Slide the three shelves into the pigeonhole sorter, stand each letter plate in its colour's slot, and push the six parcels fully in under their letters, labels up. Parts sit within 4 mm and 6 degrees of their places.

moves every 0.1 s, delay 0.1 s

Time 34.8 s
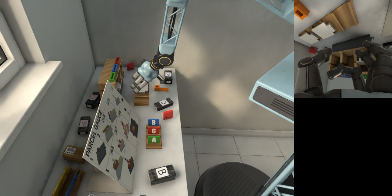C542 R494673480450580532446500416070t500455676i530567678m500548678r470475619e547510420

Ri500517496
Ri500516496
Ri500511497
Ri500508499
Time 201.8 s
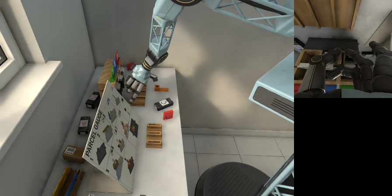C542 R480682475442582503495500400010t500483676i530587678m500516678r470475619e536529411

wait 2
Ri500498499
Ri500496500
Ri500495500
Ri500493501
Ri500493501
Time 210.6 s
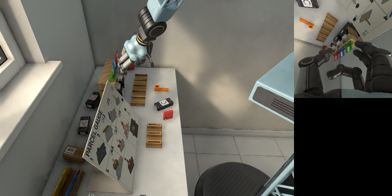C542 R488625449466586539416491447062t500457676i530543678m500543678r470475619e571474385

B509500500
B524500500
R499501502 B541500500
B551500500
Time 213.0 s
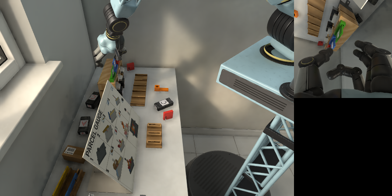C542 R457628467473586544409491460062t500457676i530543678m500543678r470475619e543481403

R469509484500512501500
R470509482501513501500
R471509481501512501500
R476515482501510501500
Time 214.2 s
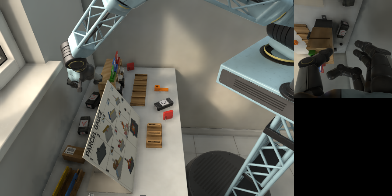C542 R430651449488583554401487498062t500457676i530543678m500543678r470475619e522517388

R494532502503504502500
R496533506503503503500
R496532507503503503500
R497527507502502502500
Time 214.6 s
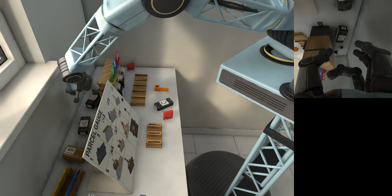C542 R427663449490581558401485504062t500457676i530543678m500543678r470475619e517531385

R498520504502501501500
R500510502
R501503500500500501500
hold
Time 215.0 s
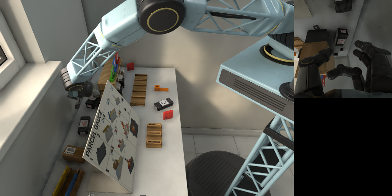C542 R426672451490579560402483506062t500457676i530543678m500543678r470475619e515540384

hold
hold
hold
R500503502501501500500
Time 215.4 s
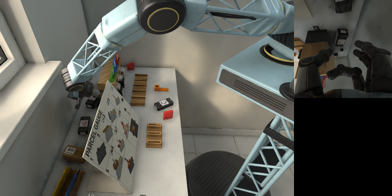C542 R426672451490579560402483506062t500457676i530543678m500543678r470475619e515539384

R499508503
R499514505501502499500
R498517507502502499500
R498518508502502499500
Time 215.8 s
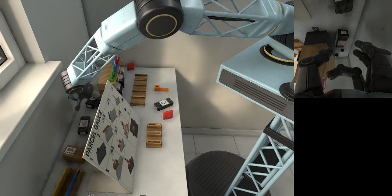C542 R426676453492579561402483508062t500457676i530543678m500543678r470475619e514543385

R499517507502502499500
R499515506502503499500
R498515506502503499500
R496516508501503499500
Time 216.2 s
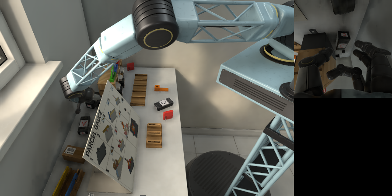C542 R425682455495577564402485511062t500457676i530543678m500543678r470475619e512552386

R494516510500503498500
R495516511500504498500
R497515512500504498500
R498512510
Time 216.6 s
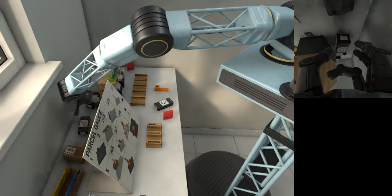C542 R423689459501577564402487516062t500457676i530543678m500543678r470475619e510562392

R499509508499502499500
R499505503
hold
hold
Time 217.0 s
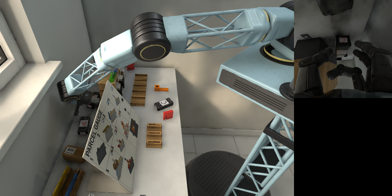C542 R423693462504577564402489519062t500457676i530543678m500543678r470475619e509568397

hold
hold
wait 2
R501501501
R500502502
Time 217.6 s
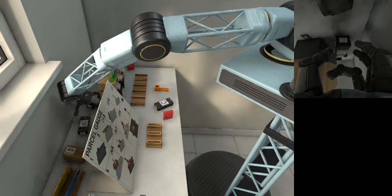C542 R423692462503577564402489519062t500457676i530543678m500543678r470475619e509568397

R500504502
R500506502499500500500
R501508502
R501508503498500499500
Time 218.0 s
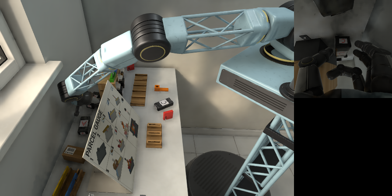C542 R422694462503577563402489519062t500457676i530543678m500543678r470475619e509569398

R501507502
R500507503498500500500
R500506502
R500504502
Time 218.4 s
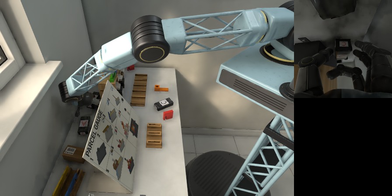C542 R423697463504579562402490519062t500457676i530543678m500543678r470475619e509572400

R500502501
hold
hold
hold
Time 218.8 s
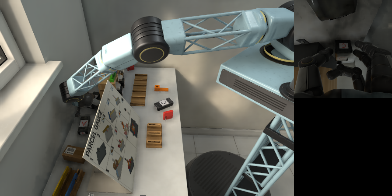C542 R423699464504579561402490519062t500457676i530543678m500543678r470475619e509573401

hold
Rt500504500m500489501
hold
Rm500489500
Rm500488499
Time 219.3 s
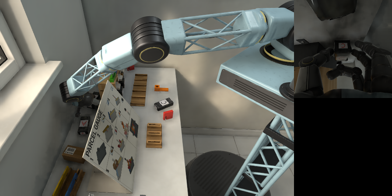C542 R423698464504579561402490519052t500460676i530543678m500535679r470475619e509573401

Rt500504500m500487499
Rt500506500
Rt500508499
Rt500511498
Rt500513497
Rt500514497
